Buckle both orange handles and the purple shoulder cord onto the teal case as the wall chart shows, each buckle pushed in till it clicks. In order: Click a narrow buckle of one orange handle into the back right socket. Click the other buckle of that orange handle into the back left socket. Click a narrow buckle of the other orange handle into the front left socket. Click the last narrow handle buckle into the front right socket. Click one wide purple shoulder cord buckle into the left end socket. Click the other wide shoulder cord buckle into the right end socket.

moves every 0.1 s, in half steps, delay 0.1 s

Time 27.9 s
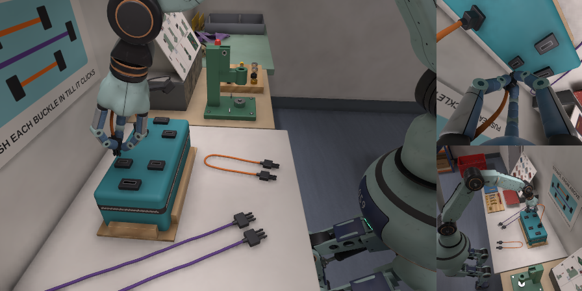C537 R450577357465594505519512403010t500495645i514510650m493515642e551482357

hold
hold
hold
hold
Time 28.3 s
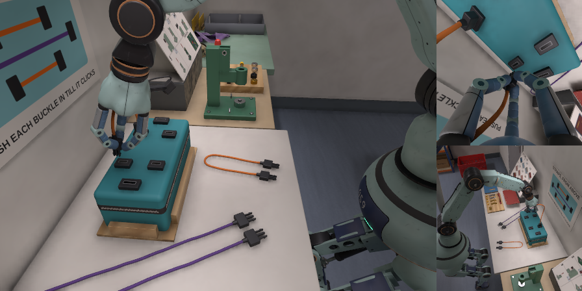C537 R451577357465594505519512403010t500495645i514510650m493516642e551482357

hold
hold
hold
hold
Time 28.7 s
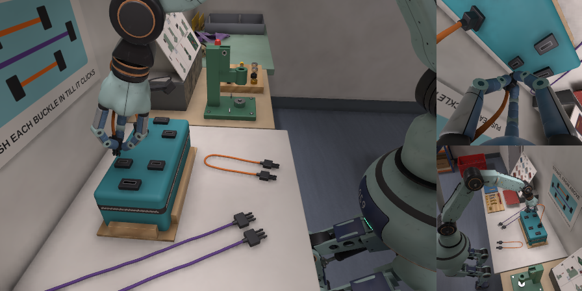C537 R451577357465594505519512403010t500495644i513510650m493516642e551482357

hold
Rt500498502
Rt500496503
Rt500496503
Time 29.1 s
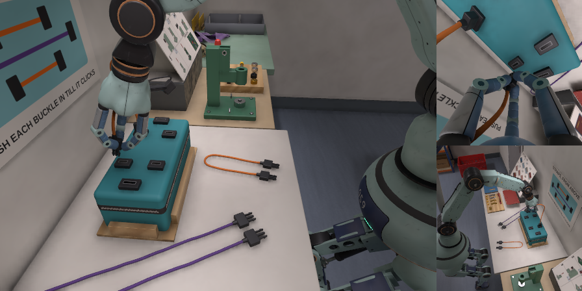C537 R451577357465594505519512403010t500495645i513509650m493515642e551482357

Rt500503499i492498496m510487491
Rt500512494i492500497m510490492
Rt500520489i493501498
R501500498504498498500
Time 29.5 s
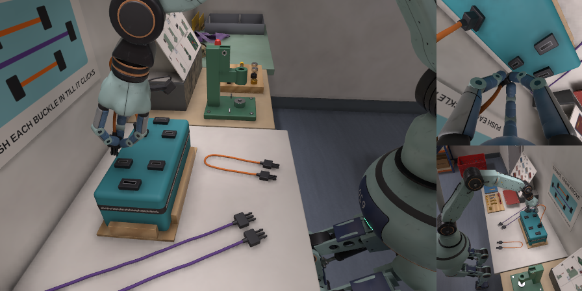C537 R451577357465594505519512403007t500485650i509504647m494508640e551482357

R502504497515494488500
R504508493526490481500t500511495
R504508491533488478500t500516492
R503506492530490479500t500520489i494498497
